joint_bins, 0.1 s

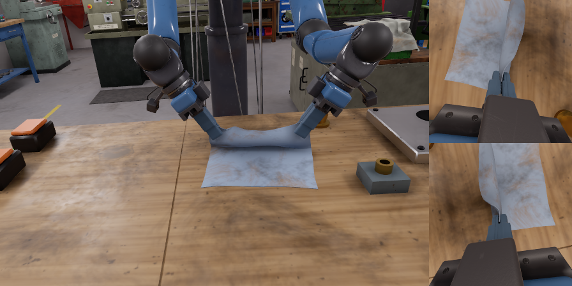R joints -4 30 80 34 -101 -72, 613 -61 72, 5 55 -84, 100 -9 0, 2. L joints 4 37 67 35 -107 -90, 632 135 74, -5 -55 -83, -100 9 0, 6. Torso joints 700. Camera 1309 -47 402, -89 -2 -46, 1 100 -6

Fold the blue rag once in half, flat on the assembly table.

129 133 114 127 137 121 4 127 138 106 125 140 119 6 128
